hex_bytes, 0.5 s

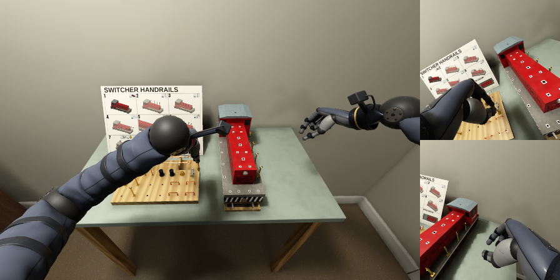R 309 362 452, -50 86 7, -2 -9 100, 4, tips 15 32 125, 16 60 125, 6 43 74, -10 40 66, -21 39 59. L -40 390 370, 16 98 7, 12 5 -99, 0, tips 15 -40 124, 16 -54 125, 6 -44 67, -10 -41 60, -21 -40 54. Base. Camera 1375, 0 65 76, 100 0 0

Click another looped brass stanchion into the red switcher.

800800800800800800F45800800800800800800800800800800800800800800800B10821871800800800FFF800800800800800800800800800800800800800800800800800800
